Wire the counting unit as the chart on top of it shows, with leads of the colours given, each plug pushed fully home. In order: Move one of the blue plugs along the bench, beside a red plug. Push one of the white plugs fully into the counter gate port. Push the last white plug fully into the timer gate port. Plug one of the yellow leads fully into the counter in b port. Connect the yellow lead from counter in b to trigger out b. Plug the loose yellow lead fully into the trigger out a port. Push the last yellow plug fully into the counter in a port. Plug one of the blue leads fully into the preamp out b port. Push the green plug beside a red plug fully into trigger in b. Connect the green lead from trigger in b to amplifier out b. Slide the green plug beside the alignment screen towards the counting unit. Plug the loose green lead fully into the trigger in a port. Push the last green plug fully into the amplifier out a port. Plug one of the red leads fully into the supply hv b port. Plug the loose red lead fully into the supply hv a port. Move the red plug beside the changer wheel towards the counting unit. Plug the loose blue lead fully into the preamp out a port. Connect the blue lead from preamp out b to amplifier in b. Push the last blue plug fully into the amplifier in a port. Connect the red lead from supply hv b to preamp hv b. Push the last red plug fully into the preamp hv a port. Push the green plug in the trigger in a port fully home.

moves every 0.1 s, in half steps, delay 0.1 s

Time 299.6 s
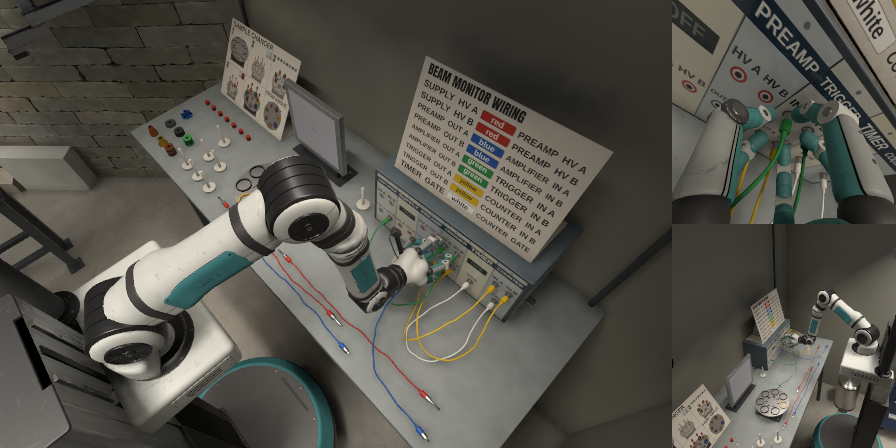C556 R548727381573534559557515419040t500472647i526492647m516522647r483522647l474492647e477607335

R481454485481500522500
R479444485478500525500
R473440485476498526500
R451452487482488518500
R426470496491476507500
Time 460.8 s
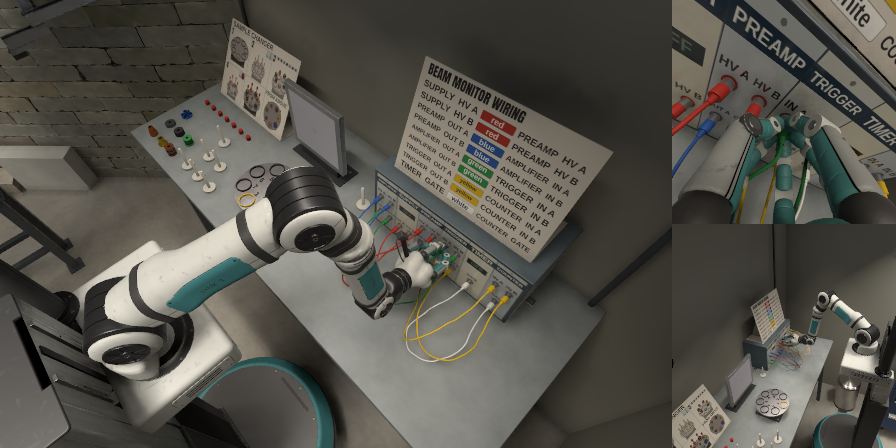C556 R551728382571529564557530423009t500488647i511496647m507510647r492511647l487496647e480612334

R508498506m488483487
R511500509t500514491i478507485m487481485r513482486l523507485
R512500513t500516490i476508484m485479484r515480484l525508483
Rt500517489i475508482m485479482r515479482l526508481
R513500511r515479483l526508482
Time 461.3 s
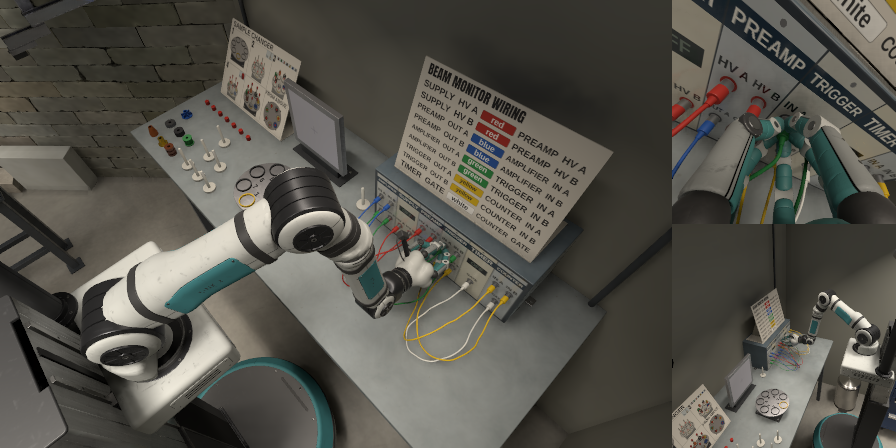C556 R551728383571529564557530423008t500489646i510497647m506510647r492511647l488496647e480612334

hold
hold
R508500506t500525482i466511471m479471471r521471472l536512470
R502500501t500528477i462512463m477467463r524468464l540513462
Rt500519485i472509475m483475475r518476476l530510474
R502500501t500500496i495501493m497495493r505495493l507502492
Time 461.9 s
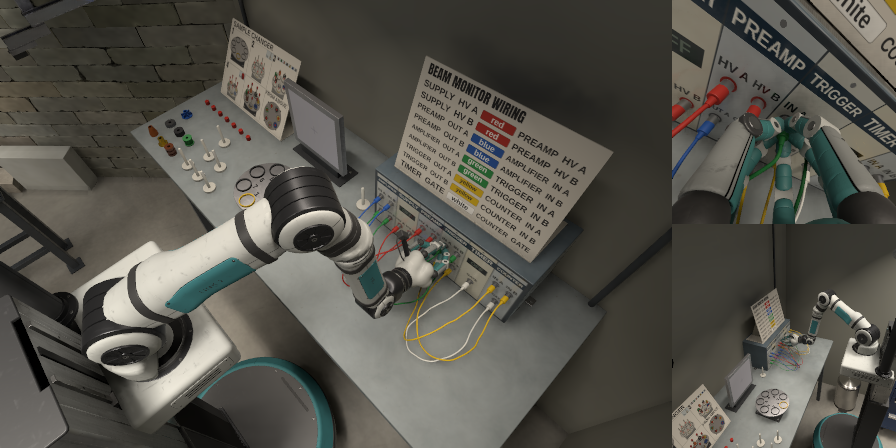C556 R551728383571529564557530423007t500489646i510497646m506509646r492510647l488496647e480612334

Rt500486501i513496500m508510500r494509500l489497499
R501500502t500485501i516495501m510513501r492512501l486496500
Rt500484502i517495502m511515502r491514502l485496501
Rt500494501i509497502m506508502r495508502l491497502
Ri502499501m502503501r498502501l497499501
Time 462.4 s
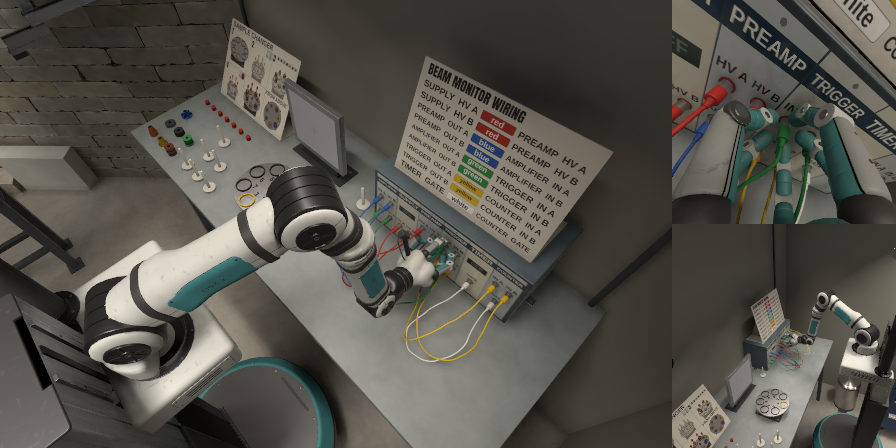C556 R552728383571529564557530423033t500474646i523492646m514519646r486519646l477492646e480612334

R496498495t500502500r500499500l501500501
R486496487r501499500
R475494478m499501500
R470492473m499500500
R469492471
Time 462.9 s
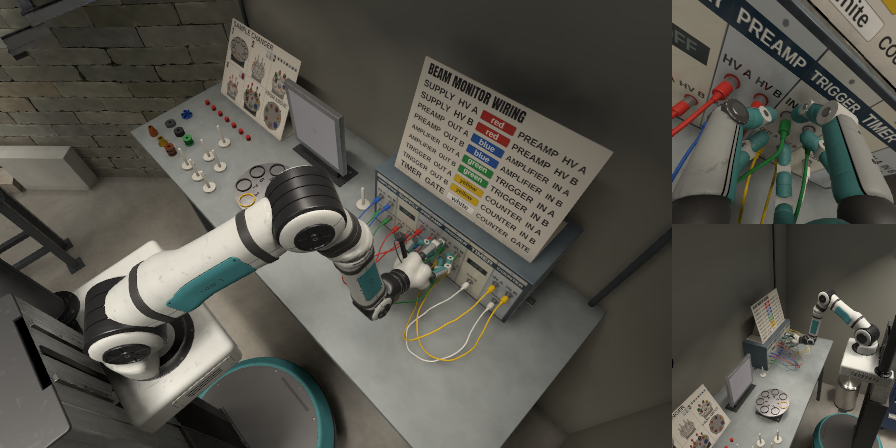C556 R548728380571529564557530423038t500473646i525492647m516522647r484522647l475492647e479610332

R470492473
R470492475
R470492475
R470494473
R470492473
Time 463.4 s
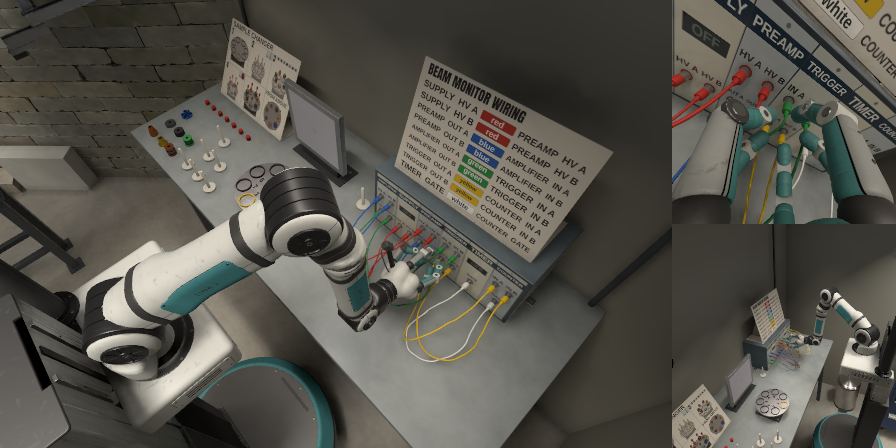C556 R540726374571529564557530423038t500473646i525492647m516522647r484522647l475492647e479607329

R471488473498500501500
R476466474490500509500
R476442476483500520500
R476426480480500524500
R479428483480500524500t500498500i502500500m501501500r499501500l498500500
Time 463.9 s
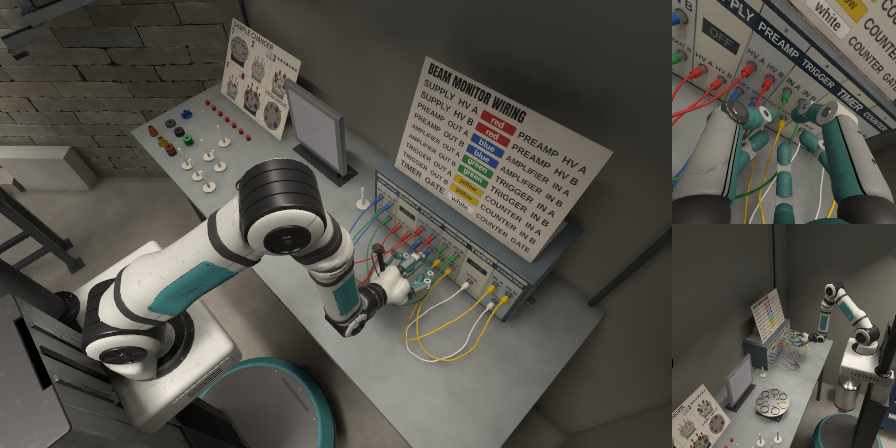C556 R533719367569538561555528421037t500473646i525492647m516522647r484522647l475492647e472595324

R479442483482498524500t500495500i505499500m503504500r497504500l495499500
R477456479486498523500t500491500i508498500m505507500r495507500l492498500
R476460476485500519500t500489500i510497500m506509500r493509500l489497500
R476460476484500517500t500489500i511496500m507510500r493510500l488496500
R482470482484500515500t500489500i512496500m507510500r493510500l488496500
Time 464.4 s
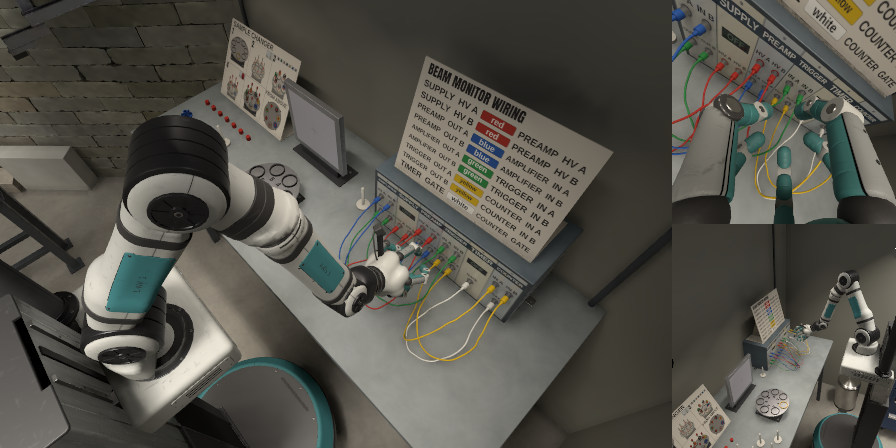C556 R527705361558561554549526417052t500465646i532490647m520527647r480527647l468490647e450574319

R490482488486500510500t500489500i512496500m507509500r493509500l489496500
R496492495491500505500
Rm503504500r497504500
R500498500
hold
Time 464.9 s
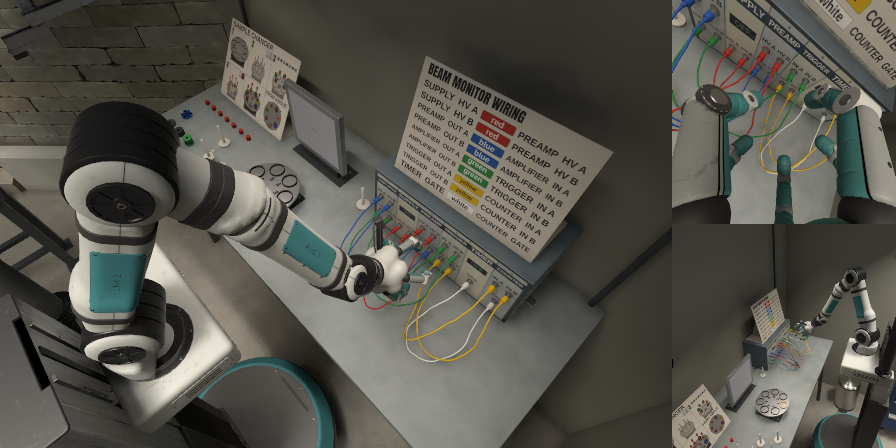C556 R524701359553571547547522414080t500451647i546485647m528539647r472539647l454485647e441569318

hold
hold
hold
hold
hold
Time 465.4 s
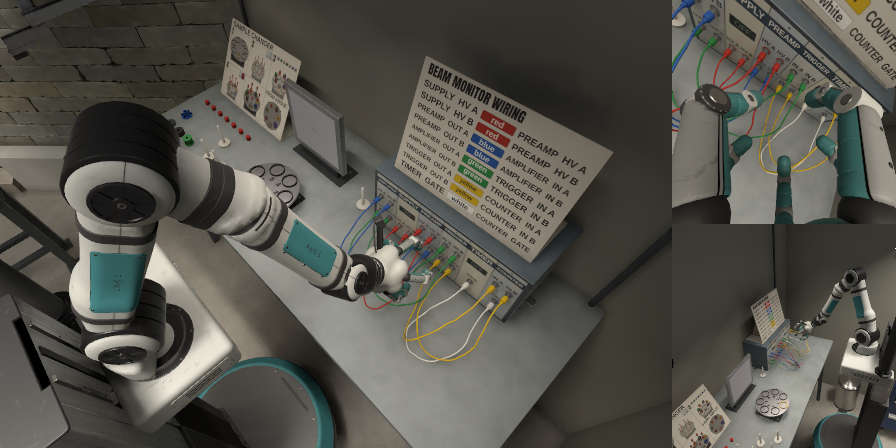C556 R524701359553571547547522415082t500451646i547485647m529539647r471539647l454485647e441569318

hold
hold
hold
hold
hold
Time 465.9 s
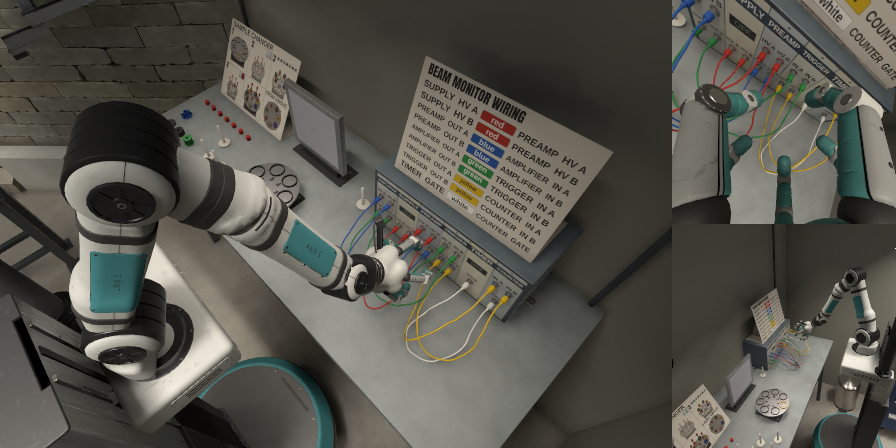C556 R524701359553571547547522415082t500451646i547485647m529539647r471539647l454485647e441569318

done
